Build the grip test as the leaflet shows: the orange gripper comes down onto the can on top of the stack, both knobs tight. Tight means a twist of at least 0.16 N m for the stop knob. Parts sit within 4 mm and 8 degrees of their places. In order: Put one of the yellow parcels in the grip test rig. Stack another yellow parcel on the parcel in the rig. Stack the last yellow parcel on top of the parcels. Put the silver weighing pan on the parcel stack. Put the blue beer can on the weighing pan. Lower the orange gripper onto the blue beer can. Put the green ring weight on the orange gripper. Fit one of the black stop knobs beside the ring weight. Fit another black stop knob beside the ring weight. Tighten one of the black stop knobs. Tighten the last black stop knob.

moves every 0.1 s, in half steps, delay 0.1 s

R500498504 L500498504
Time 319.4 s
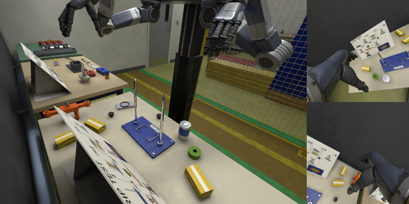C531 R439520390502599489425495435096t515488623i521606624m504606625r487607622l472604602e433515473 L551525372495600500558503582096t515512623i521394624m504394625r487393622l472396602e622531395

hold
Li501500500r500511501l500502501
R499500503 Li502500500m501500500r500542494l502524507
Li502500500m502500500r502563467l506554496
Lr503549448l507560468
Ll505537455
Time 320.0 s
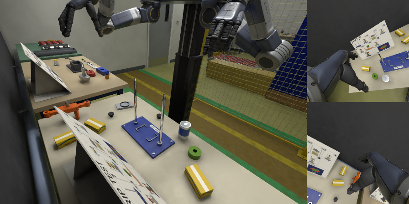C531 R439520390502599489425495435096t515488623i521606624m504606625r487607622l472604602e433515473 L551525372495600500558503582096t515512623i523395624m506394625r490460580l478459585e622531395

Lr501503481l501510466
hold
Lr500500498l500498495
Lr500499496l501499497
Ri501500500r500489501l500498501
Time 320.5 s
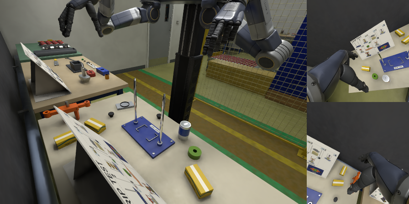C531 R439520390502599489425495435096t515488623i521606624m504606625r487607622l472604602e433515473 L551525372495600500558503582096t515512623i523394624m506394625r490460569l479461561e622531395

Ri502500500m501500500r500458494l502476507 Lr500500498
Ri502500500m502500500r502437467l506446496 Lr500500499
Rm502500500r503451448l507440468
Rl505463455
Rl501490466
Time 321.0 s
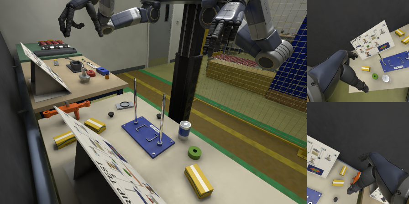C531 R439520390502599489425495435096t515488623i523606624m506606625r490540574l479538576e433515473 L551525372495600500558503582096t515512623i523394624m506394625r490460566l479461560e622531395

Rl500500486
Rr500500498l500502495
Rr500501496l500501497 B499500505
B496500517
Rr500500498 B493500534
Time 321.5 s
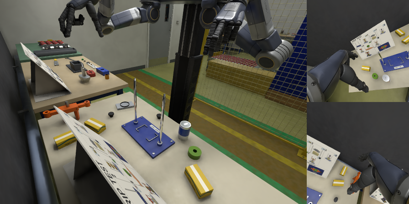C531 R441520388503599489426495433096t515488623i523606624m506606625r490540567l478539560e434515471 L554525372495600500556503583096t515512623i523394624m506394625r490460566l479461560e625531397

Rr500500499 L505498504 B490500549
B488500559
B486500564
B486500565
B487500562
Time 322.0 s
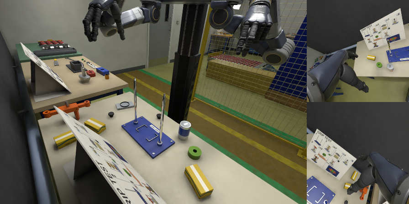C531 R472520373505599490443495418096t515488623i523606624m506606625r490540566l478539560e445515451 L585525382495600498536503593096t515512623i523394624m506394625r490460566l479461560e648531422

B489500553
B492500540
B495500525
hold
hold
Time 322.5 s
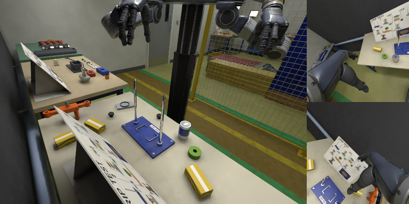C531 R490520367506599491454495411096t515488623i523606624m506606625r490540566l478539560e454515441 L601525391495600498524503597096t515512623i523394624m506394625r490460566l479461560e659531438

B500500500
R501504504 L499504504
R503514506e502516500 L503516506e500518500
R501528506e502532498 L501530506e502532498
R498542502e500544500 L498542502e500542498
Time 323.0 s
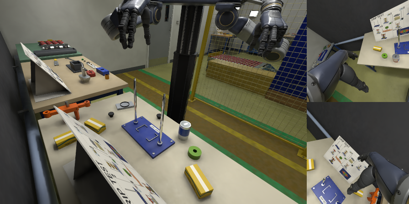C531 R490525367506599491454495411096t515488623i523606624m506606625r490540566l478539560e454519441 L601530391495600498524503597096t515512623i523394624m506394625r490460566l479461560e658536439

R498552500e500548502 L498550500e494552503
R496548503e500546502 L498546502e496550503
R499538504e500540500 L499538504e500540500
R499534504e500536500 L499534504e502536498
R499534504e500536500 L499534504e500536498
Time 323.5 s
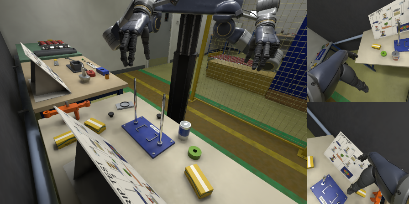C531 R490537367506599491454495411096t515488623i523606624m506606625r490540566l478539560e454531442 L601543391495600498524503597096t515512623i523394624m506394625r490460566l479461560e658548440

R498534502e500536500 L498534502e500536498
R498534502e500536500 L498534502e500536498
R498534502e502534498 L500532502e502534498
R499532504e502534498 L500532502e501532496
R501524504e501530496 L498526502e504526491
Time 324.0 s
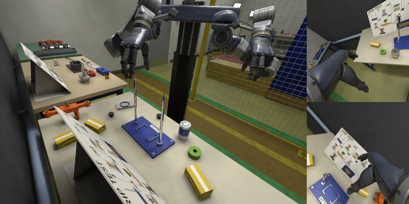C531 R490546367506599491454495411096t515488623i523606624m506606625r490540566l478539560e454541442 L601551391495600498524503597096t515512623i523394624m506394625r490460566l479461560e658558439

R500512502 Le504512491
R498502502 L499500504
hold
hold
hold
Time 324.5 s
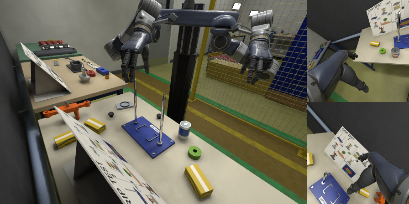C531 R490548367506599491454495411096t515488623i523606624m506606625r490540566l478539560e454543441 L601553391495600498524503597096t515512623i523394624m506394625r490460566l479461560e659559439

L492508489493508497500t500498501i500504501m500502500
L483516473489516494500t500490501i500514501m500511500
L472526456484522493500t500489501i500514501m500512500
L463536442479524494500t500488501i501505500m500512500
L457542433477524496500t500495500i501502500m500505500e467552500
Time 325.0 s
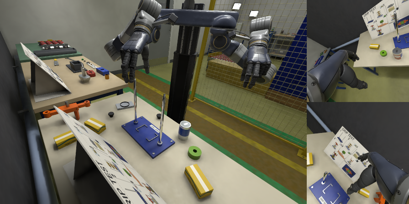C531 R490548367506599491454495411096t515488623i523606624m506606625r490540566l478539560e454543441 L595559381499599487539513591078t515501624i523408626m506406625r490460566l479461560e654567437

L457546429477524496500t500497500i500502500m500501500e466548502
L455548429479526498500t500488500i499508500m500505500r500500498l500500498e464548501
L451550430482528499500t500497500i499500500m500502500r500500499l500500499e463540499
L449552432486528499500t500501500i500498500e468530490
L449554434489528496500t500505500r500500501l500500501e472520479
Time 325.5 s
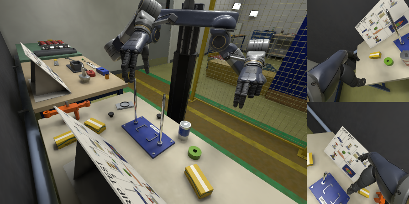C531 R490548367506599491454495411096t515488623i523606624m506606625r490540566l478539560e454543441 L582572360495596472560525575068t515494625i523410626m506411625r490460565l479461559e645578436

L447556434491530496500e478508469
L446556437495530495500e481496461
L444558439497530492500e479490451
L441558442497528492500e474488444
L441558442497526492500e469486443
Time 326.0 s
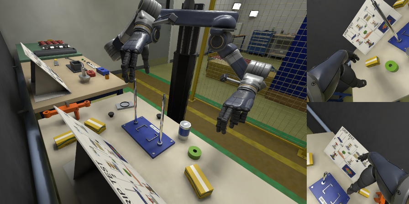C531 R490548367506599491454495411096t515488623i523606624m506606625r490540566l478539560e454543441 L565591341493595470582523552071t515496625i523409626m506410625r490460566l479461560e639577424

L441558442497526492500
L441558444495526493500
L442560448493524495500
L446560451491520497500
L456558457492516499500
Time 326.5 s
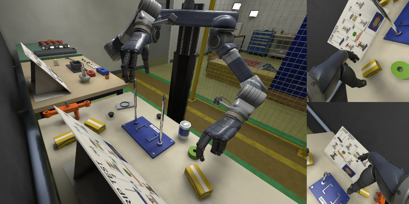C531 R490548367506599491454495411096t515488623i523606624m506606625r490540566l478539560e454543441 L551606327492594468592519533071t515496625i523409626m506410625r490460566l479461560e627574410

L470548471494510501500
L483536485
L493518495
hold
L500498502
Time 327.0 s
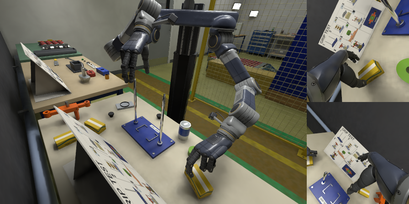C531 R490548367506599491454495411096t515488623i523606624m506606625r490540566l478539560e454543441 L546615322490593466594521529071t515496625i523409626m506410625r490460566l479461560e621575408

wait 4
L499496504
hold
hold
hold
L500512502
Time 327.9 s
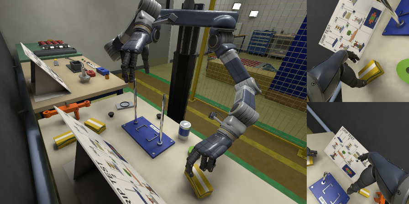C531 R490548367506599491454495411096t515488623i523606624m506606625r490540566l478539560e454543441 L546614322490593466594521529071t515496625i523409626m506410625r490460566l479461560e621575408

L500528502e494504499
L500540502
L500542502t500498500i500503500m500502500
L500538502t500497500i500501500
L500526502t500490500i500504500m500506499r500500498l500500498
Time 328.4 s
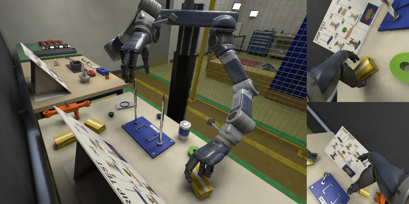C531 R490548367506599491454495411096t515488623i523606624m506606625r490540566l478539560e454543441 L546625322490593466594521529067t515494625i523411626m506412625r490460566l479461560e619578409

L500512502500500500500t500499500i501500500m500501500r499500500l500501500
Lt500491500i500505500m500505500r500500499l500500499
Lt500504500i500500499m501498501r500500501l500500501
Lt500499499i500502499m501503500
Lt500492500i500509500m500511500
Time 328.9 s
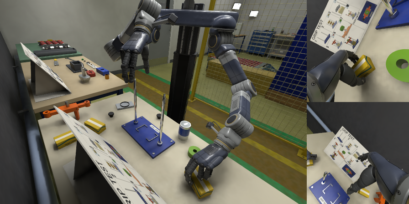C531 R490548367506599491454495411096t515488623i523606624m506606625r490540566l478539560e454543441 L546626322490593466594521529059t515490624i524415625m507416625r490460566l478461559e618579410

Lt500489500i500513501m500512500
Lt500489500i500513500m500512500
Lt500497499i500500499m500503499
Lt501487498i499502499m500505498r500500498l501500498
Lt502478496i499506499m499509497r500500497
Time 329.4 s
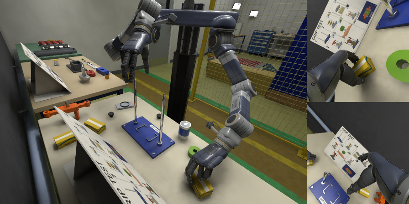C531 R490548367506599491454495411096t515488623i523606624m506606625r490540566l478539560e454543441 L546626322490593466594520529048t515485625i524422625m507423626r490460566l479461559e618578410

Lt502476495i499509499m499511497r500500497l501500497
Lt502476495i499511498m499514496r500500497
L498496502i499512498r500500497l501500497
L499492504m500514496r500500497
L499478506t501476495i499511499r500500497l500500498
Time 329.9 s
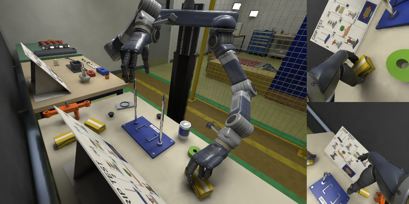C531 R490548367506599491454495411096t515488623i523606624m506606625r490540566l478539560e454543441 L546626322490594466594520529046t516484624i523423625m506423625r490460561l479461555e618578410

L498462511r500500497l500500498
L497442527
L492430548r500499498l500499498e532490508
L488430567500496500500
L484440582502494500500
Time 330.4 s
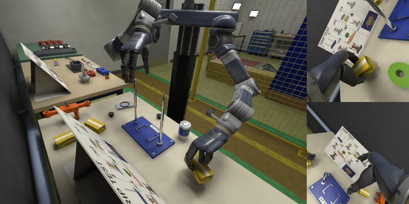C531 R490548367506599491454495411096t515488623i523606624m506606625r490540566l478539560e454543441 L545611332490593465593521530045t516484625i523424626m506424625r491460557l479460552e625577413

L480452591502492500500r499499499l500499499
L478460593500492500500
L475468598500492500500
L471472599502490500500t500476495r500498499l500499500
L465480598502488500500
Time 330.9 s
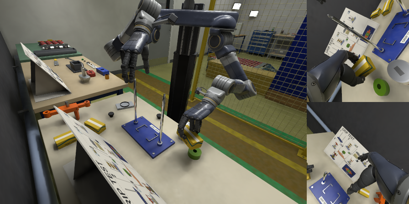C531 R490548367506599491454495411096t515488623i523606624m506606625r490540566l478539560e454543441 L539601357493593465590521538045t516484624i523424626m506424625r490458556l478459551e627585424

L456488595500486500500e469532528
L445496591500484500500
L438506582502484500500
L424518565502482500500
L415528546500482498500
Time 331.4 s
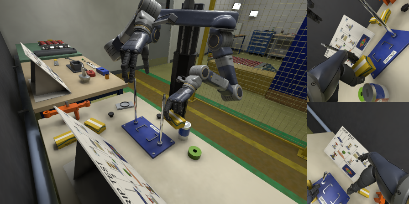C531 R490548367506599491454495411096t515488623i523606624m506606625r490540566l478539560e454543441 L524601380498594465583521551045t515484624i523424626m506424625r490457556l478458551e613594430

L409536527500484498500e430500464
R500498502 L410540510498486500500e433490455
L416546499498490502500
L430548492500492502500
L454544494
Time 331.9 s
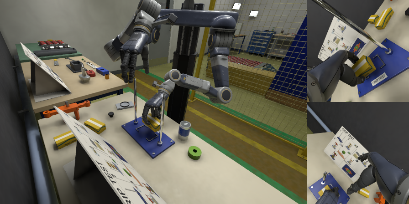C531 R490548367506599491454495411096t515488623i523606624m506606625r490540566l478539560e454543441 L501614383503594465576520561045t515484624i523424626m506424625r490457556l478458551e595592421

L477536496
L491520497498500500500
hold
hold
L502498502
hold
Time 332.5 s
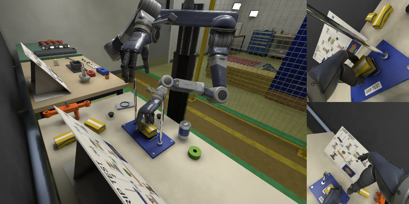C531 R490548367506599491454495411096t515488623i523606624m506606625r490540566l478539560e454543441 L497619382503594465576520562045t515484624i523424626m506424625r490457556l478458551e593592421

hold
L502498502
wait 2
L502498500502500500500
L502502500508500497500
L502504500513502492500
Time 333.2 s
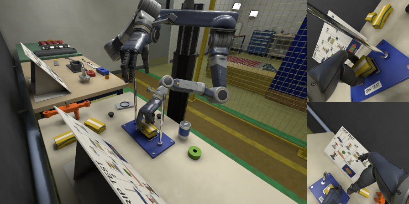C531 R490548367506599491454495411096t515488623i523606624m506606625r490540566l478539560e454543441 L498620382505595468577516562045t515484624i523424626m506424625r490457556l478458551e592592420

L500506500511502494500
L502508500506500497500
L502510502
L500508502
L500508502500500500500
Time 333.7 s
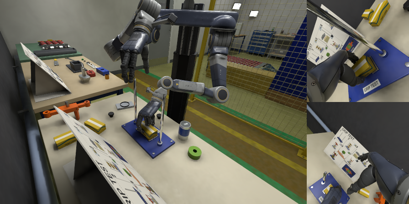C531 R490548367506599491454495411096t515488623i523606624m506606625r490540566l478539560e454543441 L498622382508596472577512562045t515484624i523424626m506424625r490457556l478458551e591591419

L500508502
hold
hold
hold
L502508502504500501500
L502510500511500506500t502476495i500510498m499512498
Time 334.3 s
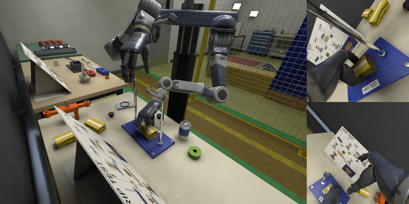C531 R490548367506599491454495411096t515488623i523606624m506606625r490540566l478539560e454543441 L498623382507596473577512562045t514484624i523424626m506424625r490457556l478458551e591591419

L502512500511500506500
L502512502507500503500
hold
hold
L502508502
L502504502
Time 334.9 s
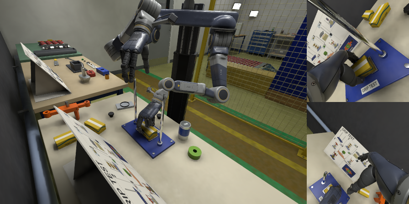C531 R490548367506599491454495411096t515488623i523606624m506606625r490540566l478539560e454543441 L498623382504597478577511563045t514483624i523424625m506424625r490457556l478458551e592592420

L502500502
L502496502e503494493
L500498502505500505500e507496495
L500502502510500508500
L500506502509502506500
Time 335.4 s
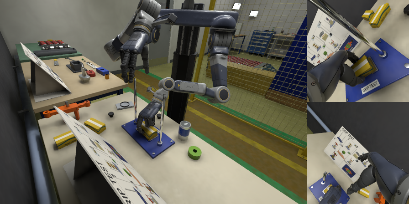C531 R490548367506599491454495411096t515488623i523606624m506606625r490540566l478539560e454543441 L498623382502598480577511563045t514483624i524424625m506424626r490457556l478458551e593591419

L500510502
L501514504
L500498502500500500500t504476495m500512497
hold
hold
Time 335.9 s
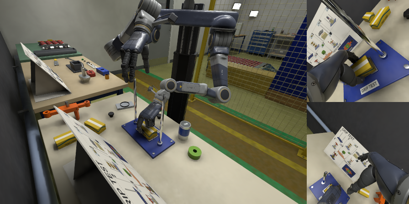C531 R490548367506599491454495411096t515488623i523606624m506606625r490540566l478539560e454543441 L498623382501599483577510563045t515483624i524424625m506424626r490457556l478458551e594591419

hold
hold
hold
L501498504t501485498i499506499m500507498
Lt500498500i500501500m500501500
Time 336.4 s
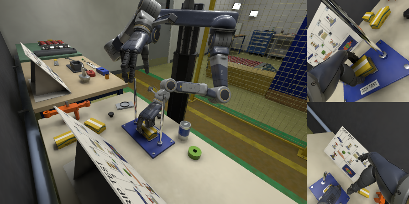C531 R490548367506599491454495411096t515488623i523606624m506606625r490540566l478539560e454543441 L498623382500599483577511563046t515484624i524423625m506423626r490457556l478458551e594591419

Lt500501500i500499500m500499500
Lt500502500i500497500m500498500
Lt500503500i500496500m500496500
Lt500505500i500494500m500494500r500501501l500501501
Li500496500r500501502l500500503
Lt500502500r500502506l500501504
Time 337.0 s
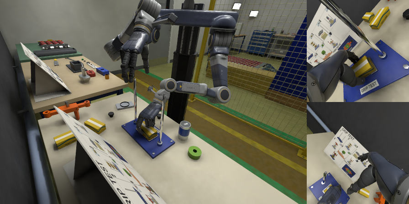C531 R490548367506599491454495411096t515488623i523606624m506606625r490540566l478539560e454543441 L498623382500599483577511563057t515489625i524417625m506418626r490458556l478459552e594591419

R497502505498500500500t500506501i500490501m500493500 L502492502t500505500i500495500m500495499r500501504l501503504
R486512511492502503500t500512501i500485501m500488500 L509476503t500507500i500493500m500493499l501502505
R470526516485502509500t500512501m500488500 L521458504r500502503
R456542524480502512500t500506500m500495500 L546444506500498502500
R445552530476502513500t500505500m500495500 L570440506499498506500r500501503l500500502
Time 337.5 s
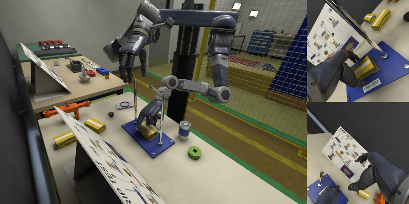C531 R485552369502599483454486413077t515500624i523591625m506594625r490540566l478539560e448551448 L501616382500599483577511563072t515496625i524410625m506410625r490461563l479461558e597592420

R437558532478502512500t500506500i500497500m500498500r500500499l501500499e459570585 L588444504496498509500e560522550
R435562532482502511500t500502500i501500500r499500500l501500500e465564590 L598452502494498511500e560526572
R433562533488502510500m500499500r499500500e475560588 L601456496494498513500r500499501e549530593
R432562531495504507500i500501500r500500501e484552582 L601458488492496514500r500499501e532526598
R430562529503504506500e491540573 L600460480492496512500e519516584
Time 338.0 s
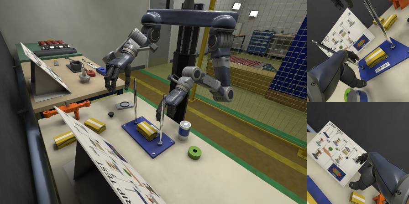C531 R466569377491594467454467418072t515504624i524590625m506591625r490540566l479539560e440568472 L525602381489597478573523564073t515497625i524410625m506409625r490460565l478461560e610599442

R430562527509502503500e494530566 L599462474493496507500e514506556
R430564527512502500500r500500499e494522558 L598464468496494503500e522498522
R432564527514502499500e497518551 L595466464498494498500e537488493
R432564527512502498500e501516549 L592464461497494494500e552480472
R436566526510502498500e502516546 L592464459497494492500e558472463
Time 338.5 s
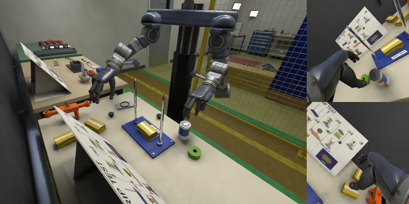C531 R445589385490597477452475416072t515503624i523590625m506591625r490540566l479539560e440575489 L554590371487595472569529566073t515497625i524410625m506409625r490460566l478461560e618598447

R440570525508502499500 L592464459499494492500e560466461
R447574522506500499500 L592462459498494490500e558462463
R458576518502500502500 L590460459498494490500
R472570513 L591460461501494492500
R487556508 L593462463501494492500
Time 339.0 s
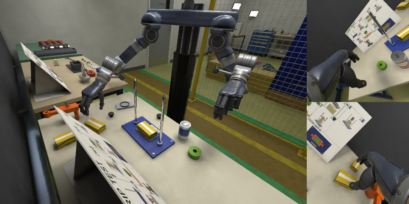C531 R432607390490598482452479415072t515503624i523590625m506591625r490540566l479539560e444581499 L577581360496595470568525569073t515497625i524410625m506409625r490460566l478461560e634588438

R497538505 L591462463499494492500
R498516502 L585462466497494494500e540462487
R498502502 L576466472497496496500e535466492
R500498502 L559474479498496498500e522476496
L537482489e512488498
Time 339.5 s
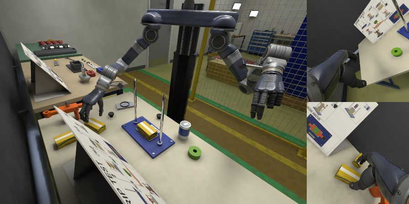C531 R431614391489598482452479415072t515503624i523590625m506591625r490540566l479539560e446583501 L600571351502595469566522572073t515497625i524410625m506409625r490460566l478461560e643579435

L516490497498498500500e504496499
L504498499
hold
hold
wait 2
R501498504 L499498504
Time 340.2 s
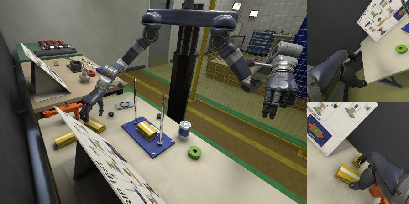C531 R431614391489598482452479415072t515503624i523590625m506591625r490540566l479539560e446583501 L604570349502595468565523573073t515497625i524410625m506409625r490460566l478461560e644578435

hold
hold
R498512500
R498528500
R500542500502500498500e508508499
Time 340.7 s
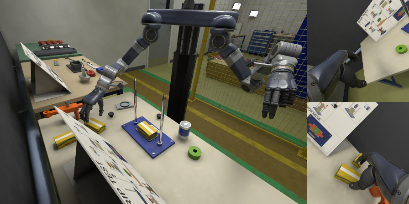C531 R431617391489598482452479415072t515503624i523590625m506591625r490540566l479539560e447584501 L603570349502595468565523573073t515497625i524410625m506409625r490460566l478461560e644578435

R500546500t500503500i500497500m500497500e508508499
R500538500t500506500l500500499e510508500
R500528502t500502500m500497500e510508500
R501514504t500507500i500496500m500496500e504504501 L500500502
Rt500499500i500499500m500499500
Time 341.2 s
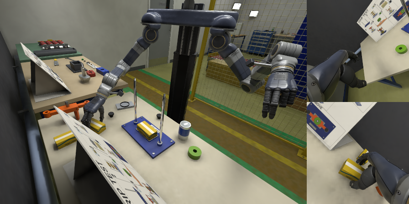C531 R431626391490598483452480415065t515507624i523587625m506588625r490540566l479539559e449586501 L603570349502595468565523573073t515497625i524410625m506409625r490460566l478461560e644578435

Ri500501500
Rt500503500i500496500m500496500
Rt500512500i500488500m500488500
Ri500488500m500488500
Rt500511500i500488500m500488500
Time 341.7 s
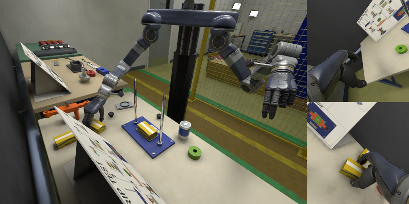C531 R431626391490598482452480415048t515515625i524578626m506578626r490540566l479539559e449586501 L603570349502595468565523573073t515497625i524410625m506409625r490460566l478461560e644579435

Rt500503499i500499499m500499499
R500500502t501513498i499496499m500496498r500500498l500500498
Rt502522496i499492499m500492497r500500497
Rt502523495i499490498m500490497r500500497l501500497
Rt502524495i499487498m500488497r500500497
Rm500487497r500500497l501501498
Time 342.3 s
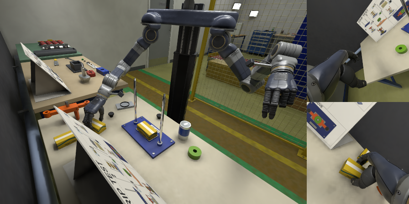C531 R431626391490598483452480415045t515517624i524577625m506577625r490540562l479539556e449586501 L603570349502595468565523573073t515497625i524410625m506409625r490460566l478461560e644579435

R500492500r500500497l501501498
R500476500r500500497l500501498
R502456500
R506430497m499489497r500501498l500500498
R511408492e469470477
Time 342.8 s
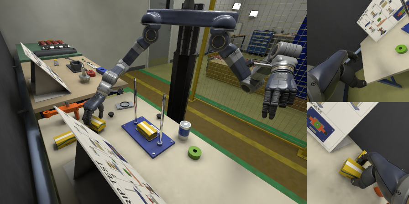C531 R431617390490598482451480415045t516516624i524576625m506576625r490540558l479540553e447584500 L603570349502595468565523573073t515497625i524410625m506409625r490460566l478461560e644579435

R522398486500502500500e465462464
R533400478500506500500r500501499l500501499e468462449
R545408469500508500500e476462433
R558416463500508500500e485460419
R570426459500510500500t501524495r499501499l500501499e496460411
